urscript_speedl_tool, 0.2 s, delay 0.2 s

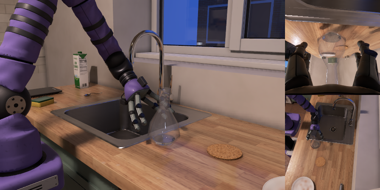R 40 264 789, 54 71 -46, 65 0 76, 126, tips 18 -74 147, 18 74 147, -18 74 147, -18 -74 147. Camera 1250, 0 23 97, 100 0 0

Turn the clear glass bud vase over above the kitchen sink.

speedl(in_tool([-0.004, -0.005, 0.076, 0.01, 0.00, -0.01]), a=5)
rq_move(12)
set_thumb([0.000, 0.010, -0.004])
set_index([0.000, -0.001, -0.004])
set_middle([0.000, -0.001, -0.004])
set_ring([0.000, 0.001, -0.004])
